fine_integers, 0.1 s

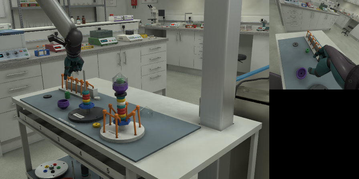R 498 -59 167, -22 24 -95, 74 67 0, 26, tips 15 18 124, 15 75 126, 6 44 74, -10 40 66, -22 39 59. Base. Camera -159 -1251 486, 64 71 -29, 73 -68 -3
49770,-5949,16668,-11560,-25893,-1866,2626,1530,1828,12448,1499,7535,12582,640,4374,7402,-1011,4003,6603,-2156,3894,5943,0,0,0

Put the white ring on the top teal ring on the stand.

54495,-8248,12021,-15267,-24363,-2266,2566,1535,1744,12451,1498,7553,12595,638,4345,7336,-1014,3979,6589,-2129,3896,5949,-2,-11,0
